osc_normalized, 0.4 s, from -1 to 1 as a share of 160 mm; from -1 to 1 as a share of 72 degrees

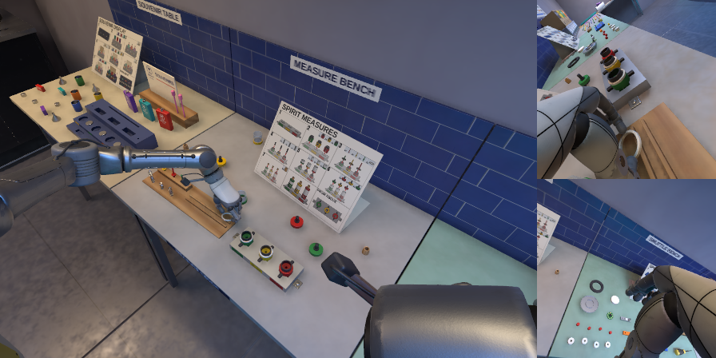R 600 -205 500, 0 0 -100, 100 0 0, 104, tips 9 -10 133, 25 112 135, 7 113 135, -11 113 131. L 604 431 15, -1 0 -100, -35 94 0, 22, tips 15 -23 122, 17 -74 123, 7 -47 77, -11 -43 68. Base. Camera 385 -214 892, 35 60 -72, 87 -50 1

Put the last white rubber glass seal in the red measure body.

[0.000, 0.000, 0.000, 0.000, 0.000, 0.000, -1.00, 0.000, 0.000, 0.000, 0.000, 0.000, 0.000, 0.000, 0.000, 0.000, 0.000, 0.000, 0.000, 0.005, -0.002, 0.039, 0.000, 0.000, 0.000, 0.88, 0.001, 0.006, 0.004, 0.001, -0.006, 0.003, 0.000, -0.001, -0.024, 0.000, -0.007, -0.027, 0.000, 0.000, 0.000]
